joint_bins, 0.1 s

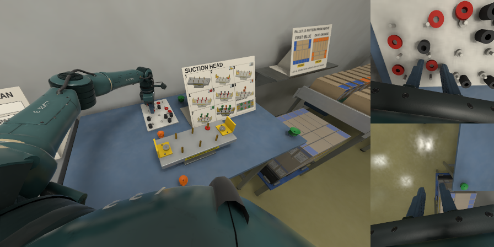R joints 120 73 -92 100 -76 115 -110, 391 -401 1162, 0 0 -100, 64 77 0, 29. L joints 85 34 -104 45 -81 75 -57, 604 354 874, 0 0 -100, -92 -39 0, 34. Torso joints 411. Base. Head 15 46. Camera 107 21 1339, 67 18 -72, 26 -97 0

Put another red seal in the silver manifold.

128 128 128 128 128 128 128 67 128 128 128 128 128 128 128 79 128 128 128 128 128 128
